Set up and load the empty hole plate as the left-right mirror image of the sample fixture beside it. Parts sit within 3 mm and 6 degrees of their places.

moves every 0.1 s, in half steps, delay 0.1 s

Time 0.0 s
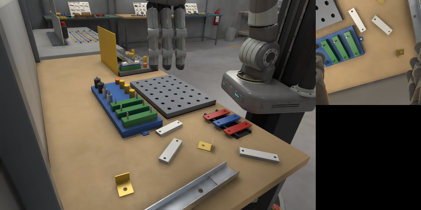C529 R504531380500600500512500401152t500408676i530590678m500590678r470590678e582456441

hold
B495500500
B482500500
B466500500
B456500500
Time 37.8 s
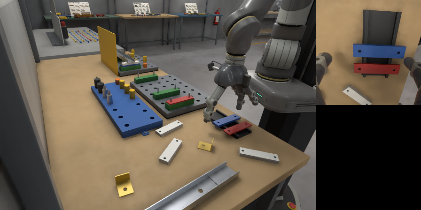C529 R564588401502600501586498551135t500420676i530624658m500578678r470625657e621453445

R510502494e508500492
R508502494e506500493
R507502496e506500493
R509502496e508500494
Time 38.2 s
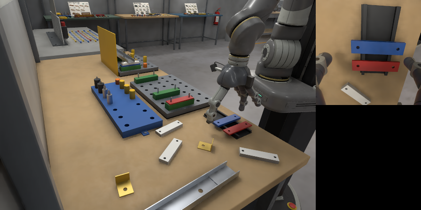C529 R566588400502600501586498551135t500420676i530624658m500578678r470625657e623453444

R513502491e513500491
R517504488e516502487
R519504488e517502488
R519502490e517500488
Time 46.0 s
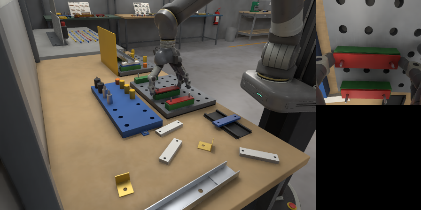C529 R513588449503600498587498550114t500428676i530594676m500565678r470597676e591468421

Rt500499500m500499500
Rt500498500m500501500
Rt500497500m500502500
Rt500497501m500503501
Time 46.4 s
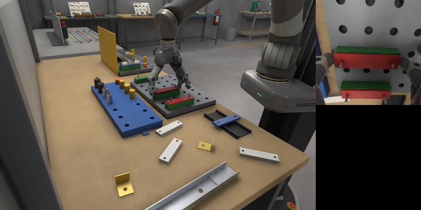C529 R513588449503600498587498550117t500426676i530594676m500567678r470597676e591468421

Rt500493501i500509496m500509500r500508496
Rt500492500i500519490m500511500r500516491
Rm500507500r500516490
Rt500499500i500519488r500512492e499506489
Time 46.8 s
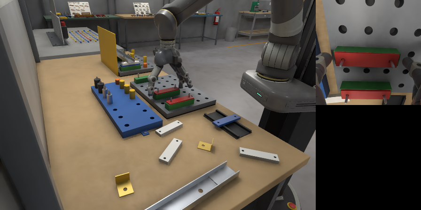C529 R513588449504600499587497550136t500418676i530607670m500577678r470609670e591468421

Rt500503500i500512491e497514472
Rt500503500i500509493r500507495e498522460
Ri500504496e497526456
Rr500505495e495528455
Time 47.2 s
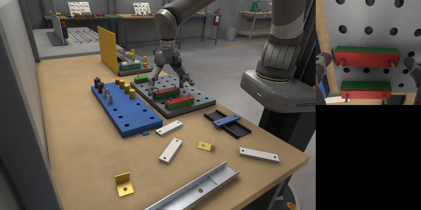C529 R513588449504600499587497550135t500420676i530620661m500578679r470617664e590471415

Ri500504496r500507494e493530455
Ri500505496e492534457
Re492536457
Re492538457
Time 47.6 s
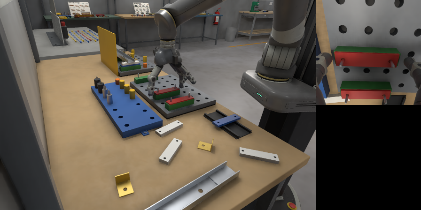C529 R513588449504600499587498550135t500420676i530623659m500578679r470624657e589478405

Ri500501499e492542459
Re489544460
Re489546462
Re488548464
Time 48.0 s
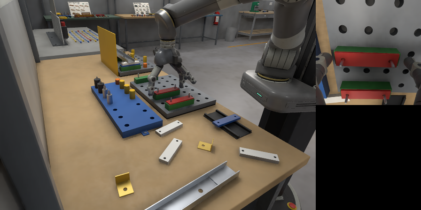C529 R513588449504600499587498550135t500420676i530625657m500578679r470625657e587487396

Re488550466
Re487550468
Re487552470
Re486554472
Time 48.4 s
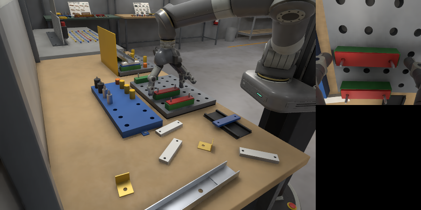C529 R513588449504600499587498550135t500420676i530625657m500578679r470625657e585498388

Re485556476
Re485556478
Re484554482
Re485554484
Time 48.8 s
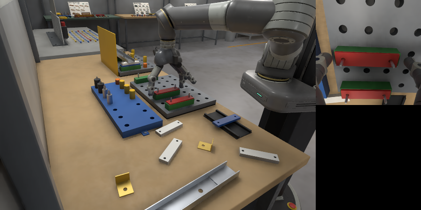C529 R513588449503600499587498550135t500420676i530625657m500578679r470625657e582511382

Re484556488
Re484556490
Re485554492
R502486499e490530498
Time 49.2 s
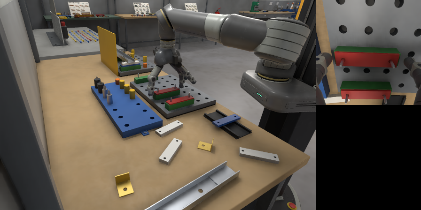C529 R513588449504600499587497550135t500420676i530625657m500578679r470625657e579523378

R505460497e501486504
R518446484e524464496
R544452466
R562470450
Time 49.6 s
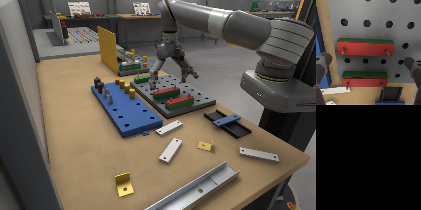C529 R517579446503600499587498550135t500420676i530625657m500578679r470625657e581523377

R572488442
R575504440502498500500
R573512438
R573514440500500498500
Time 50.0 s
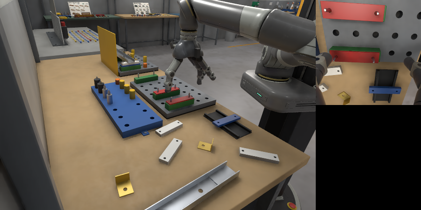C529 R532577433502600500586499551135t500420676i530625657m500578679r470625657e600523368

R574516444
R576518443500500498500
R577520441
R577520441
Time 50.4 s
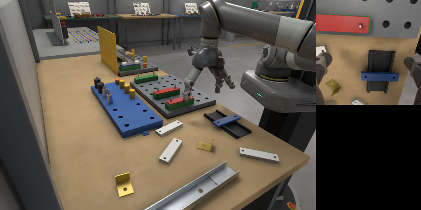C529 R547580422502600500586499550135t500420676i530625657m500578679r470625657e622529362

R576518443500500498500
R571524448
R561536453500500498500e582552508
R541534469e554546507
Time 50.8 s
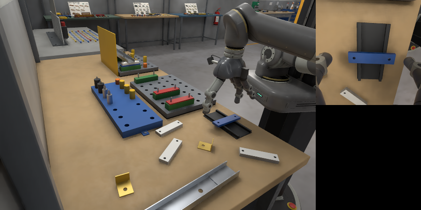C529 R565586408501600501586499550135t500420676i530625657m500578679r470625657e647538361

R516516487
R502504499
hold
hold
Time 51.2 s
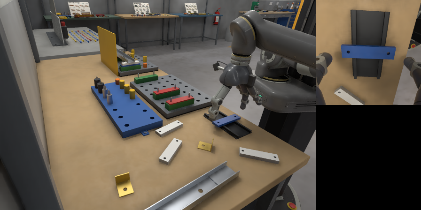C529 R569589405502600501586498550135t500420676i530625657m500578679r470625657e654544362

R500522500
R500542500
R500540500
R502530500
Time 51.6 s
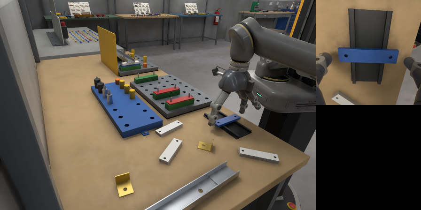C529 R569595405502600501586497550135t500420676i530625657m500578679r470625657e654548362

R501518502
hold
hold
hold
Rt500508500m500493500
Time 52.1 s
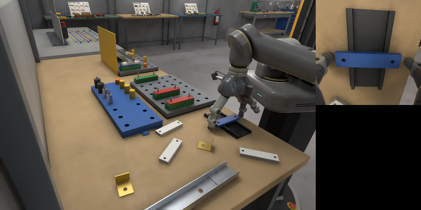C529 R569598405502600501586498550135t500420676i530625657m500578679r470625657e654553362

Rt500511500m500489500
Rt500510500m500489500
Rt500507499m500496499
Rt500496500m500498500
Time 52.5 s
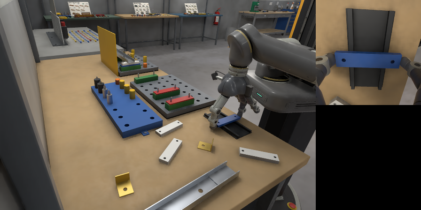C529 R569598405502600501586498550117t500429676i530625657m500569678r470625657e654552362

Rt500501501i500496503m500487501r500497502
Rt500509502i500493506m500476501r500493506
Rt500514502i500493506m500476501r500493506
Rt500517502i500492506m500474499r500492506
